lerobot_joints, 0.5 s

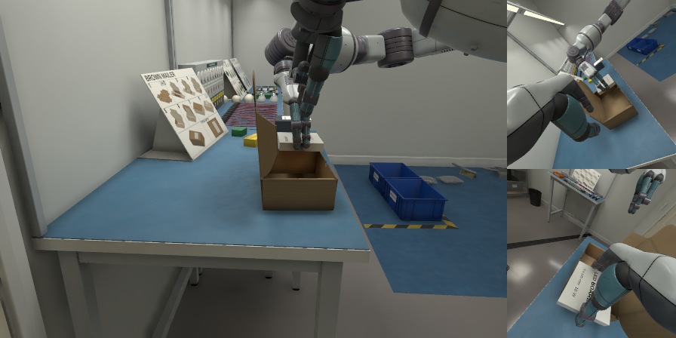R joints 100 31 -75 70 108 -75 -59, 808 -78 118, -9 -1 -100, -6 100 0, 108, tips 22 -7 154, 29 122 156, 6 122 155. L joints 91 45 -48 78 107 -78 -62, 823 238 255, 14 -19 -97, -7 98 -21, 16, tips 22 -33 153, 23 -84 155, 8 -54 93. Torso joints 450. Base. Camera 870 829 332, 6 -94 -32, -100 -7 0
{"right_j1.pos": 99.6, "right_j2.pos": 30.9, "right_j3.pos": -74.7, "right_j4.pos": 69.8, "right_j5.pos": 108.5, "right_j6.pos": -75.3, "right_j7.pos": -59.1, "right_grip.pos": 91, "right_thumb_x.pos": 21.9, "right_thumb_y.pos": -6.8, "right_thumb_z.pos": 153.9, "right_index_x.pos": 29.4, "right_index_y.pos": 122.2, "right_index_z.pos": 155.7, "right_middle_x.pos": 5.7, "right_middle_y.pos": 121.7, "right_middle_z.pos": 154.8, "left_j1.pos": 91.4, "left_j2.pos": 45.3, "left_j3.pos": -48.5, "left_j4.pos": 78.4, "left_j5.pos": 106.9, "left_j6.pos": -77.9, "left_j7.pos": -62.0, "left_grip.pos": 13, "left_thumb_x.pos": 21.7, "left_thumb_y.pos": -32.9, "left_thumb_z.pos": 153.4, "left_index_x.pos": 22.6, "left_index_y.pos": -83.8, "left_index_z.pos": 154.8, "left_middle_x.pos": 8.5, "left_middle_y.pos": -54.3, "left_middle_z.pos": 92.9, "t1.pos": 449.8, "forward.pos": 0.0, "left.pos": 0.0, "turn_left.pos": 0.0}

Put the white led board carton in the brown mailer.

{"right_j1.pos": 100.4, "right_j2.pos": 23.1, "right_j3.pos": -75.7, "right_j4.pos": 66.4, "right_j5.pos": 106.5, "right_j6.pos": -72.7, "right_j7.pos": -55.4, "right_grip.pos": 78, "right_thumb_x.pos": 23.7, "right_thumb_y.pos": 22.1, "right_thumb_z.pos": 158.0, "right_index_x.pos": 29.2, "right_index_y.pos": 108.7, "right_index_z.pos": 158.2, "right_middle_x.pos": 5.8, "right_middle_y.pos": 116.7, "right_middle_z.pos": 155.0, "left_j1.pos": 91.4, "left_j2.pos": 45.2, "left_j3.pos": -48.5, "left_j4.pos": 78.6, "left_j5.pos": 106.8, "left_j6.pos": -77.9, "left_j7.pos": -61.8, "left_grip.pos": 14, "left_thumb_x.pos": 21.8, "left_thumb_y.pos": -32.5, "left_thumb_z.pos": 153.4, "left_index_x.pos": 23.0, "left_index_y.pos": -84.3, "left_index_z.pos": 155.3, "left_middle_x.pos": 8.4, "left_middle_y.pos": -54.5, "left_middle_z.pos": 93.1, "t1.pos": 450.3, "forward.pos": 0.1, "left.pos": 0.0, "turn_left.pos": 0.0}
